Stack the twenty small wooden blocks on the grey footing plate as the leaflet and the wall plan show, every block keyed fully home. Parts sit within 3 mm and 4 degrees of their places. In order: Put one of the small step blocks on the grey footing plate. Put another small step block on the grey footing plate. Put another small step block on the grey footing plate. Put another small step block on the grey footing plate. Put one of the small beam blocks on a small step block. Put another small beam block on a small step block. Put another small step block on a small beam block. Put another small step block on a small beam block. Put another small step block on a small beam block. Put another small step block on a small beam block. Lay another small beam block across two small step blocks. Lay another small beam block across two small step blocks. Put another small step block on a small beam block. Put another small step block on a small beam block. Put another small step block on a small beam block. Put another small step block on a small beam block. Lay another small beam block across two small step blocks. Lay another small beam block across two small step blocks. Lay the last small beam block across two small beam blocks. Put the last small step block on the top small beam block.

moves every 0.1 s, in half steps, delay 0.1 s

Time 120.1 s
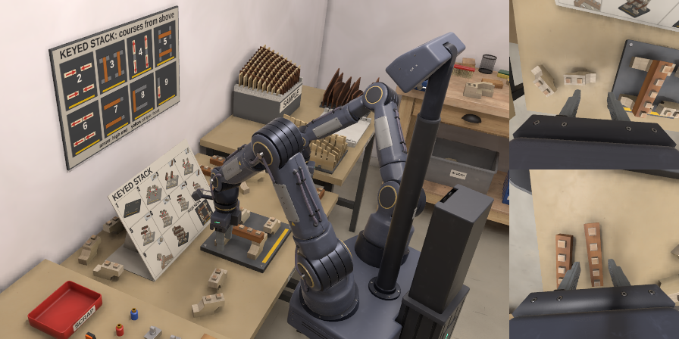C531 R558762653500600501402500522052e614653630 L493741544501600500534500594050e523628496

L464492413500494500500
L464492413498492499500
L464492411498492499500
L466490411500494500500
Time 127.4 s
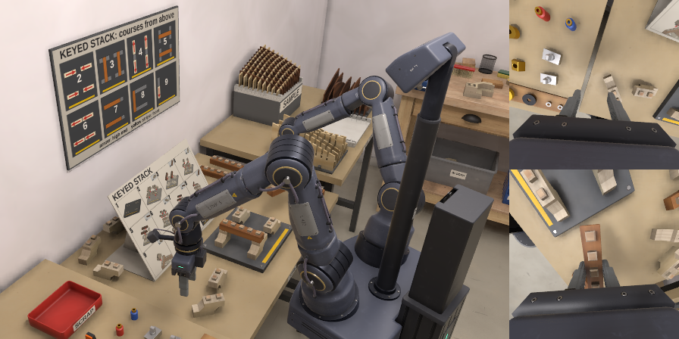C531 R544747636500600500436501577029e605644619 L473737495500600500521500598050e529627475

R476496467499534502500
R478496468500534500500
R478496468500534500500
R476498467500534500500
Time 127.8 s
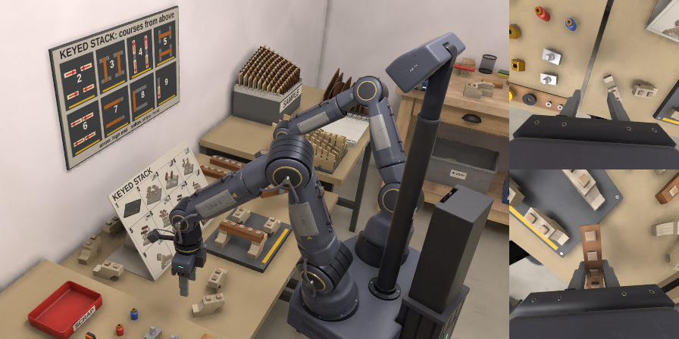C531 R538747629500600499459500591029e600642615 L473737495500600500521500598050e529627475

R476498467500534500500
R476498467500534500500
R476498467500534500500
R478498470500534500500
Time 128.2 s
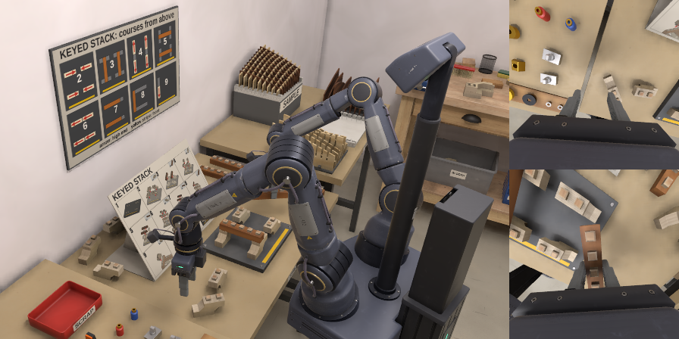C531 R532747621500600499484501599029e595642611 L473737495500600500521500598050e529627475

R478498470500534500500
R478498470500534500500
R476496467500534500500
R476496467499536502500
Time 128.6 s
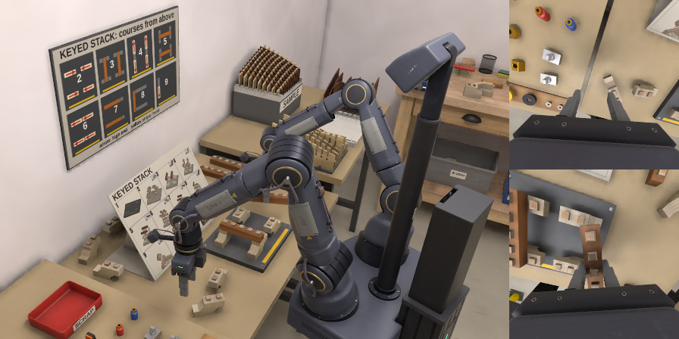C531 R527747615500600500507500600029e589641607 L473737495500600500521500598050e529627475

R478496470499532502500
R479500472500530500500
R485510479500524500500
R491518486500516500500
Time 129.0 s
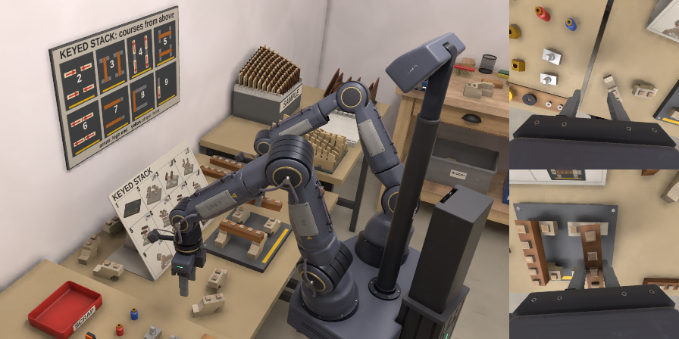C531 R521746608500600500536500593029e584641602 L473737495500600500521500598050e529627475

R497520492500510500500
R500518496
R501510498
hold
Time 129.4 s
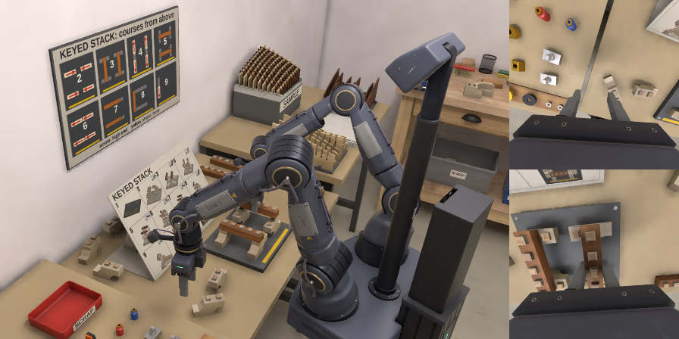C531 R519750606500600500543500590029e581643601 L473737495500600500521500598050e529627475

hold
hold
R503500499
R502502501
R502504501
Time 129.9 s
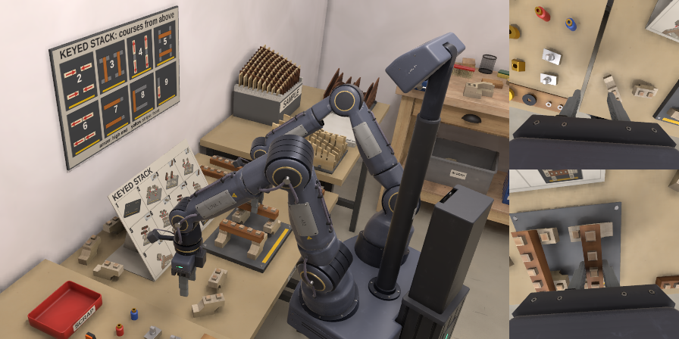C531 R519752606500600500543500590029e580644601 L473737495500600500521500598050e529627475

R502506501
R502504501
R502504501
R502504501
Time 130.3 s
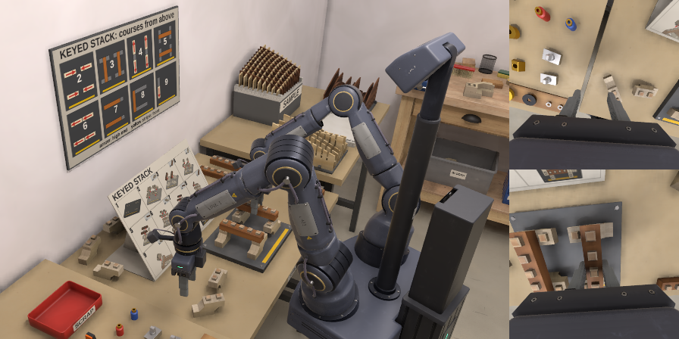C531 R519753606500600500543500590029e580644601 L473737495500600500521500598050e529627475

R503504499
R504504500
R504504500
R502498501
